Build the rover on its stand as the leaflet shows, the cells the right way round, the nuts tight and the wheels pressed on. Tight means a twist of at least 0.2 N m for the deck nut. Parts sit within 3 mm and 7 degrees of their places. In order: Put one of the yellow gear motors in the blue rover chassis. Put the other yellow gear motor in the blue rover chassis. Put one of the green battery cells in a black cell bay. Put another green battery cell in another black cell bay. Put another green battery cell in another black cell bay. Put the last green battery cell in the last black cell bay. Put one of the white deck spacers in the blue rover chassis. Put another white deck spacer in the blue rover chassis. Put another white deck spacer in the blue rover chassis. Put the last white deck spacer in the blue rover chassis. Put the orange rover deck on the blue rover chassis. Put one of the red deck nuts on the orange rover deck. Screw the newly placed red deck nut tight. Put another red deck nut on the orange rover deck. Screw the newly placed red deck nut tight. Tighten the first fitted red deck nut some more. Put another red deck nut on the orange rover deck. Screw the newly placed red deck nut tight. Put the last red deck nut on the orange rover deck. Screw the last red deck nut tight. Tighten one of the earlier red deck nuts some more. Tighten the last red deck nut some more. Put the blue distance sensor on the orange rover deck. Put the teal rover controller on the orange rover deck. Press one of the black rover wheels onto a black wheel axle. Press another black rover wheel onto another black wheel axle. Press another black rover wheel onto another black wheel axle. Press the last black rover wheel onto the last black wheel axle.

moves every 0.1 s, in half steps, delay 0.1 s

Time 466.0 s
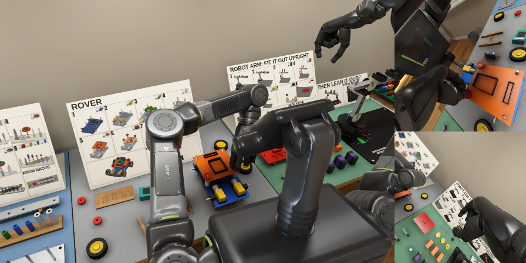C540 R595588441501600499433502574017t515524624i515569626m507544574r490540566l479540559e646598391 L530659400500600500525501597003t515462624i524444625m507444625r490459565l478460559e477612381

Lr500501501
hold
Lt500504500i500496500m500496500
Lt500509500i500491500m500491500
Lt500514500i500486500m500486500
Lt500513500i500487500m500487500
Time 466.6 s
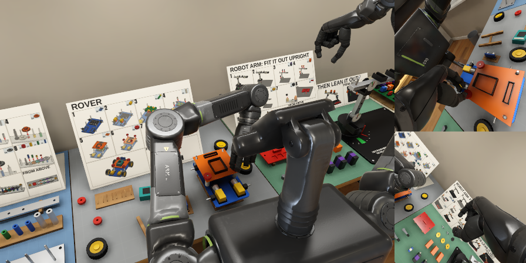C540 R595588441501600499433502574017t515524624i515569626m507544574r490540566l479540559e646598391 L530659400500600500525501597014t515468624i524439625m507438625r490460566l479461560e477612381

hold
Lm500497500
hold
hold
hold
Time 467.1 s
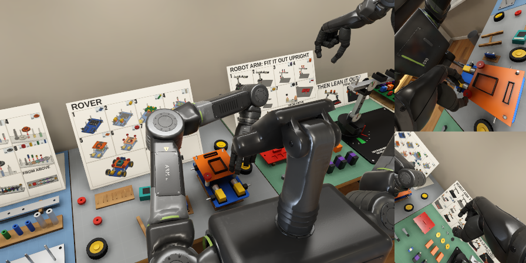C540 R595588441501600499433502574017t515524624i515569626m507544574r490540566l479540559e646598391 L530659400500600500525501597036t515479624i524428625m507428625r490460566l479461560e477612381

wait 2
L499498497500494500500
L497498497500484500500
L497498497500470500500e484498498
L497498497500456500500
L499500497498440499500
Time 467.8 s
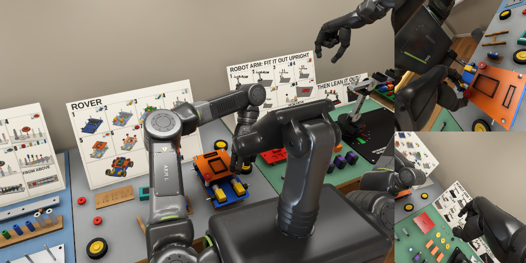C540 R595588441501600499433502574017t515524624i515569626m507544574r490540566l479540559e646598391 L530660399500600499515501599036t515479624i524428625m507428625r490460566l479461560e476612381

L498500499498428499500e451500488
L498502499498416499500
L499498502499406497500
L499500502499402497500e416516474
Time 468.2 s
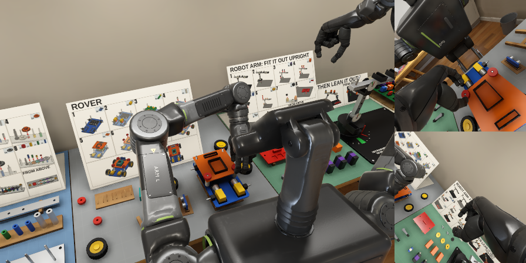C540 R595587441501600499433501574017t515524624i515569626m507544574r490540566l479540559e646598391 L530660400500600499469501595036t515479624i524428625m507428625r490460566l479461560e466612379

L497498503499400497500
L497498501500400496500e417490455
L500494500500402496500
L501496498501402496500e436456443
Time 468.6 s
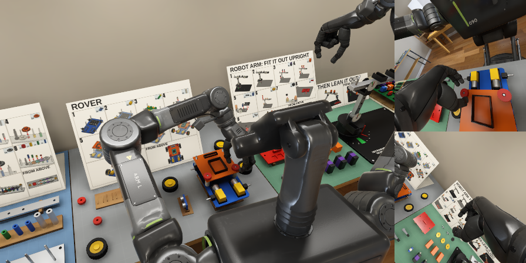C540 R595588441501600499433502574017t515524624i515569626m507544574r490540566l479540559e646599391 L530660401502600498416503555036t515479624i524428625m507428625r490460566l479461560e450613372

L501500498501402496500
L499498502501400496500e469416436
L500498500501402496500
L500498500503408497500
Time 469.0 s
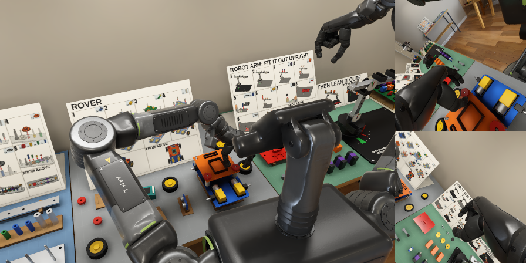C540 R595588441501600499433502574017t515524624i515569626m507544574r490540566l479540559e647599390 L531660402505600500400505492036t515479624i524428625m507428625r490460566l479461560e440602361

L503494497503416497500e594336429
L500496494503434499500
L497496497503456499500
L496498499501474498500
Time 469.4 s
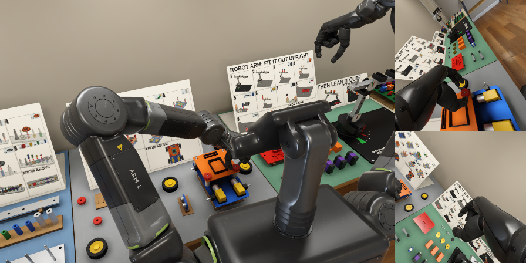C540 R595588441501600499433502574017t515524624i515569626m507544574r490540566l479540559e646599391 L531660402505600504421506440036t515479624i524428625m507428625r490460566l479461560e454573348

L496500500501482498500
L496500499500484500500
L499498497502486501500
L501496496502486501500
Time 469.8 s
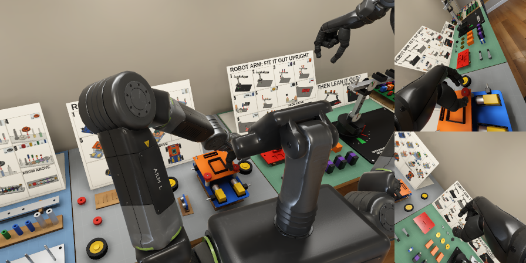C540 R595588441501600499433502574017t515524624i515569626m507544574r490540566l479540559e646599391 L531660403505600505430507429036t515479624i524428625m507428625r490460566l479461560e467564342

L501498496500484500500
L499498497500484500500
L499498497500484500500
L498498499502486501500
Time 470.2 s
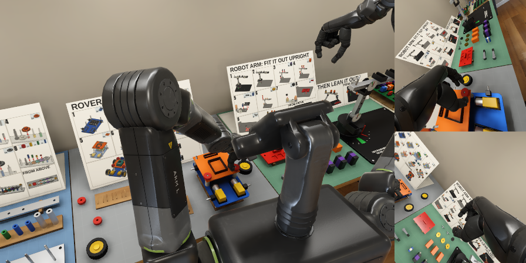C540 R595588441501600499433502574017t515524624i515569626m507544574r490540566l479540559e646599391 L531660403505600506439507421036t515479624i524428625m507428625r490460566l479461560e478559338

L499498497500486500500e540490490
L498500499500486500500e524494494
L499498497501488498500
hold
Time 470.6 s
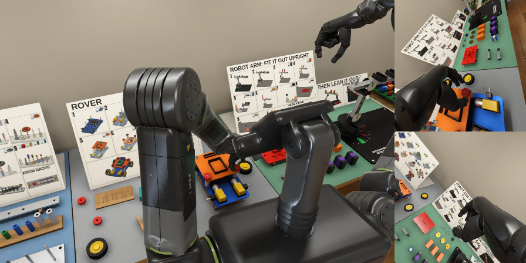C540 R595588441501600499433501574017t515524624i515569626m507544574r490540566l479540559e646598391 L531660403504600507447508416036t515479624i524428625m507428625r490460566l479461560e486557335

hold
L498498499
hold
hold
hold
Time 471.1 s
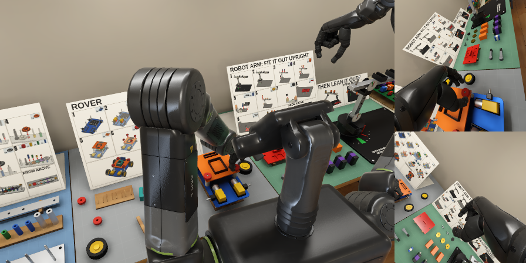C540 R595588441501600499433502574017t515524624i515569626m507544574r490540566l479540559e646599391 L531660403504600507449508414036t515479624i524428625m507428625r490460566l479461560e487557335

L499498497497500503500
L501496498491500507500
L503494499482500512500
L502494501477496515500
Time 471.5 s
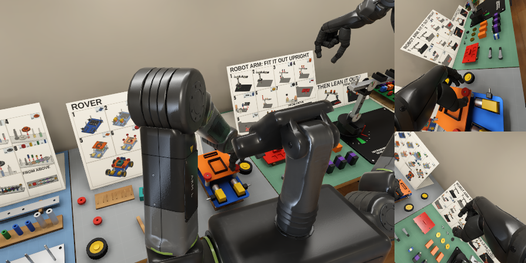C540 R595588441501600499433502574017t515524624i515569626m507544574r490540566l479540559e646599391 L531660403501600503449503414036t515479624i524428625m507428625r490460566l479461560e488557335

L500494500482488514500e521502506
L498496499490478509500e523500500
L497496497500470504500e514498497
L497498497504466501500e503500499
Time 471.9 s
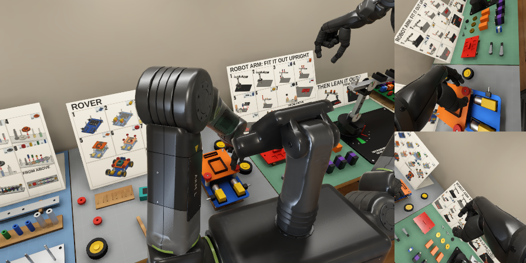C540 R595588441501600499433502574017t515524624i515569626m507544574r490540566l479540559e646599391 L531659403493599492458490410036t515479624i524428625m507428625r490460566l479461560e490557336

L497498497508464501500e499500502
L498498499509462499500e503502503
L499498497509460499500e510502502
L499500497509460499500e516502502
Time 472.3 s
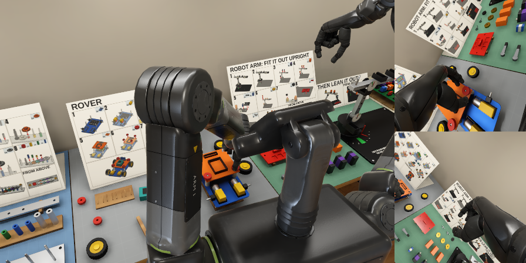C540 R595588441501600499433502574017t515524624i515569626m507544574r490540566l479540559e646599391 L530659403495600495481494402036t515479624i524428625m507428625r490460566l479461560e490557336

L501498498509462499500e520502503
L501498498509462499500e522502504
L500500496508462501500e524504505
L497502497508460501500e522508509
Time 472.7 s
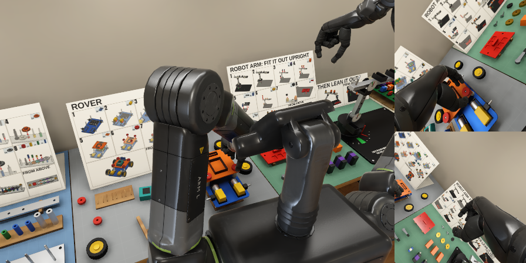C540 R595588441501600499433502574017t515524624i515569626m507544574r490540566l479540559e646599391 L530660403496600500507500400036t515479624i524428625m507428625r490460566l479461560e493557336

L499500497509460499500e519508512
L499500497509462499500e517510517
L499498497508462501500e514510520
L500500496506462500500e515514523
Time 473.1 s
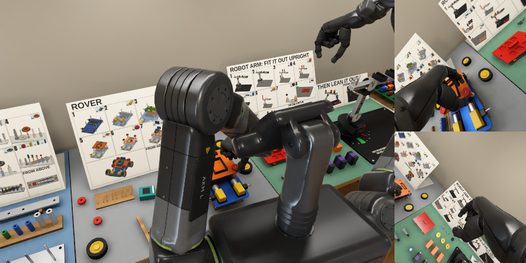C540 R595588441501600499433502574017t515524624i515569626m507544574r490540566l479540559e646599391 L530660403495600504533506406036t515479624i524428625m507428625r490460566l479461560e497559338

L500500496506462500500e511516526
L499500497506466500500e509516527
L499500497506472500500e506514524
L499500497504482500500e504510519
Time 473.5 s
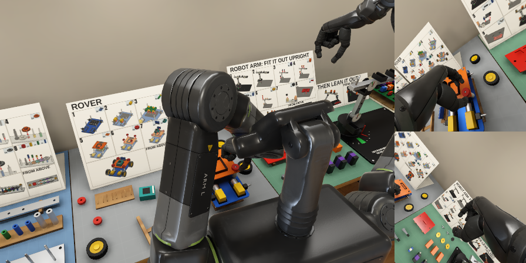C540 R595588441501600499433502574017t515524624i515569626m507544574r490540566l479540559e646599391 L530660403494600507553509416036t515479624i524428625m507428625r490460566l479461560e499562343

L500498496503490499500
L499496497
hold
hold
Le489506511
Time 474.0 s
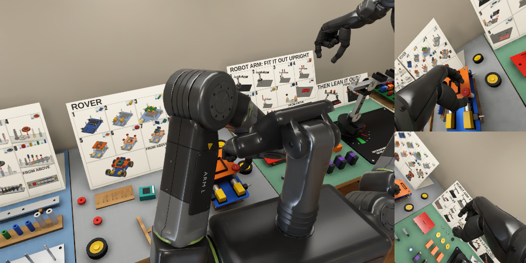C540 R595588441501600499433502574017t515524624i515569626m507544574r490540566l479540559e646599391 L530660403493599508561511421036t515479624i524428625m507428625r490460566l479461560e499563345

Le466518532
Le446532552
Le440542561
Le442548561
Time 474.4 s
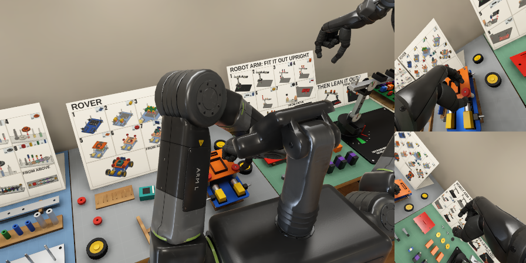C540 R595588441501600499433502574017t515524624i515569626m507544574r490540566l479540559e646599391 L530660403493599508561511421036t515479624i524428625m507428625r490460566l479461560e493566350

Le447554561
Le450562558
Le455566556
Le461570551
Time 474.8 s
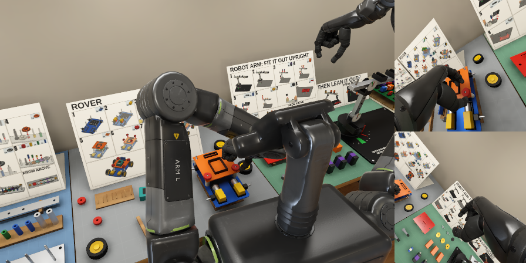C540 R595588441501600499433501574017t515524624i515569626m507544574r490540566l479540559e646598391 L530660403493599508561511421036t515479624i524428625m507428625r490460566l479461560e482576362

Le474552535
hold
hold
hold
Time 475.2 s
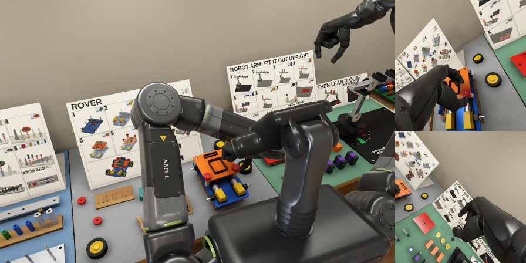C540 R595588441501600499433502574017t515524624i515569626m507544574r490540566l479540559e646599391 L530660403493599508561511421036t515479624i524428625m507428625r490460566l479461560e476586369

hold
hold
L499502497m500499500e501510509
L499504497e497518514
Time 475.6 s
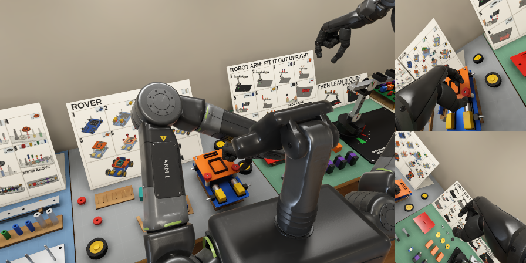C540 R595588441501600499433501574017t515524624i515569626m507544574r490540566l479540559e646599391 L530660403493599508560511421036t515479624i524428625m507428625r490460566l479461560e476585368

L499508497e498524516
L499514497e498528516
L499514497e498528516
L499514497e499528515
